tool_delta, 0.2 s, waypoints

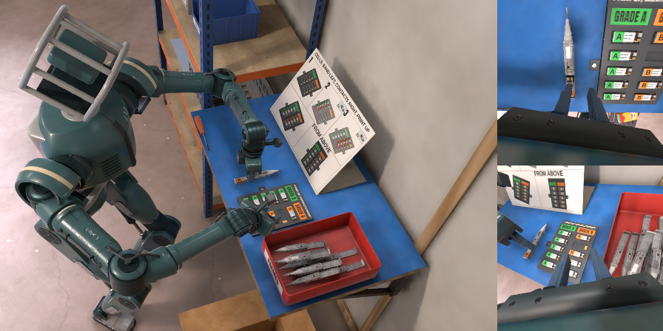R 139 1250 801, 50 66 57, 76 -1 -66, 38. L 82 1317 995, 0 100 0, 13 0 -99, 28. Base. Camera 1378, 5 79 62, 100 -6 0

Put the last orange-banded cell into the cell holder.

R501463493513500489500 L490491501500500485504 B500500500
